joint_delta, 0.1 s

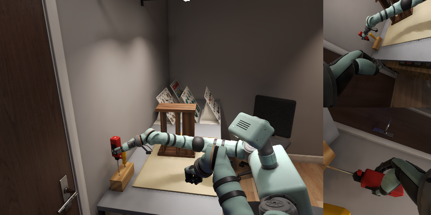R joints 97 38 -41 58 59 -44 -31, 846 -122 225, 85 -25 -46, 37 91 20, 35, tips -2 14 102, 19 59 106, 5 63 106. L joints 99 98 -29 125 145 -97 54, 415 209 288, 4 -3 -100, -77 64 -5, 0, tips 29 -54 86, 17 -35 53, 5 -33 53. Torso joints 110. Base. Camera 358 921 821, 21 -93 -31, -98 -21 -4

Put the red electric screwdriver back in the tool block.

R497501500504498500502485t506521497i498487496m499493498 L499500500501500501500500t500500500i501500501m500500500
